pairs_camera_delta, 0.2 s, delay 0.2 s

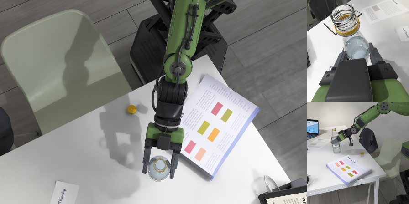R 15 184 765, -15 96 24, -99 -16 4, 62. Camera 1671, 1 -31 -95

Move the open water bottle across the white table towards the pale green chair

position x=+1 y=-7 z=+0 rotation rx=-0.2 ry=+0.0 rz=+0.0 grip=-10
